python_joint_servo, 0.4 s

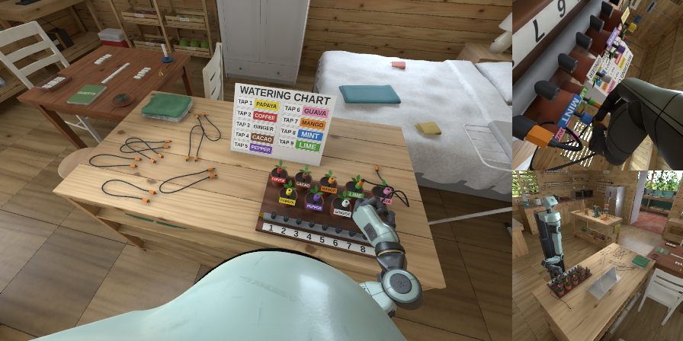R joints 59 -3 123 71 -74 -139, 506 -286 961, 86 -48 -18, 49 87 2, 1, tips 20 41 128, 24 68 131, 8 54 75, -14 52 67. Torso joints 576. Base. Camera 101 19 1548, 59 15 -79, 25 -97 0
arm.servo_j([1.028, -0.049, 2.140, 1.246, -1.298, -2.425])
arm.gripper.move(0.001)
arm.move_thumb(0.020, 0.041, 0.128)
arm.move_index(0.024, 0.068, 0.131)
arm.move_middle(0.008, 0.054, 0.075)
arm.move_ring(-0.014, 0.052, 0.067)
torso.move(0.576)
base.move(0.000, 0.000, 0.000)

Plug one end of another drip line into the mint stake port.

arm.servo_j([1.026, -0.051, 2.125, 1.249, -1.291, -2.439])
arm.gripper.move(0.000)
arm.move_thumb(0.023, 0.047, 0.126)
arm.move_index(0.025, 0.062, 0.128)
